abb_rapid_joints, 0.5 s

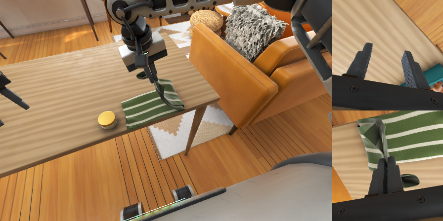R joints 102 19 -105 92 -83 89 64, 453 -84 151, 2 -20 -98, -10 97 -20, 3. L joints 90 65 -83 117 89 -94 -93, 403 273 180, 9 1 -100, -58 82 -4, 48. Torso joints 376. Base. Head -17 54. Camera 109 -21 459, 56 -17 -81, -29 -96 0
T_ROB_R: MoveAbsJ [102.4,19.3,-105.2,91.6,-83.5,89.2,64.2], vmax, fine, tool0;
T_ROB_R: g_MoveTo 2.7;
T_ROB_L: MoveAbsJ [90.2,65.0,-82.5,116.9,89.1,-94.1,-93.0], vmax, fine, tool0;
T_ROB_L: g_MoveTo 47.8;
Set_torso [376.2];
Set_base [0.0,0.0,0.0];
Set_head [-17.1,54.4];

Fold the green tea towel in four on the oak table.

T_ROB_R: MoveAbsJ [99.9,8.6,-107.7,85.7,-85.5,90.9,68.9], vmax, fine, tool0;
T_ROB_R: g_MoveTo 0.2;
T_ROB_L: MoveAbsJ [90.4,65.3,-82.3,116.2,89.7,-94.5,-93.2], vmax, fine, tool0;
T_ROB_L: g_MoveTo 52.8;
Set_base [0.2,0.0,0.0];
